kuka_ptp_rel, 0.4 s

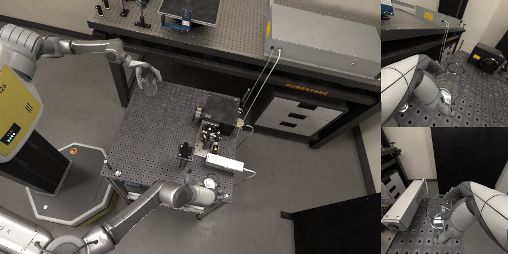R joints 65 30 -78 72 31 -36 110, 831 -5 62, 16 58 -80, 97 -26 0, 91, tips 10 -3 134, 25 105 135, 6 105 136, -12 105 132. L joints -28 40 27 117 -120 42 -131, 445 458 68, 54 -54 -65, -71 -71 0, 91, tips 10 3 134, 25 -105 136, 6 -104 136, -11 -105 131. Torso joints 705. Camera 686 -257 961, 1 49 -87, 98 18 12

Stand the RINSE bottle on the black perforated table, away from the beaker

R: PTP_REL {A1 2.05, A2 7.99, A3 1.13, A4 9.72, A5 4.16, A6 -3.34, A7 -1.26}
L: PTP_REL {A1 -5.34, A2 3.81, A3 7.81, A4 1.50, A5 9.34, A6 1.78, A7 -2.26}
